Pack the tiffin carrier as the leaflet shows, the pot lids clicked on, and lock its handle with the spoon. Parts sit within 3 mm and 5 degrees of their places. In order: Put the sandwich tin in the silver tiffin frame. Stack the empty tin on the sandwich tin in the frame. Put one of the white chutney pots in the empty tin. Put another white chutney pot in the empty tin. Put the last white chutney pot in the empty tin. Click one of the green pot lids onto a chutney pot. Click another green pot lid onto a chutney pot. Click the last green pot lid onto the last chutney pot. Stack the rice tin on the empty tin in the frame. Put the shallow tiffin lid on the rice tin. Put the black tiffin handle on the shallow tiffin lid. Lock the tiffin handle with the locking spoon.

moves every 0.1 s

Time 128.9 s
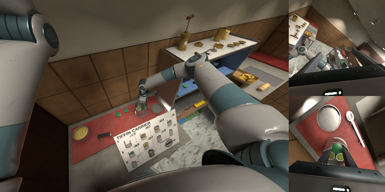C549 R501685381501600500480500402047e568569359 L507460310597525501520423440128e427524324 E485548

hold
R500501499
R500501499
R500502498
R499502498
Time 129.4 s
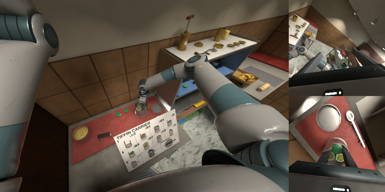C549 R501686381501600500480500402047e568569359 L507460310597525501520423440128e427524324 E485548

R499502498501500500500
R500501499
R500501499
R500501499
hold
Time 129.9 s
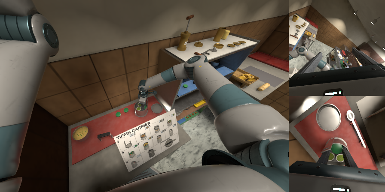C549 R501687381501600501480501402047e568570359 L507460310597525501520423440128e427524324 E485548

R500502499
hold
R500499499
hold
hold
hold
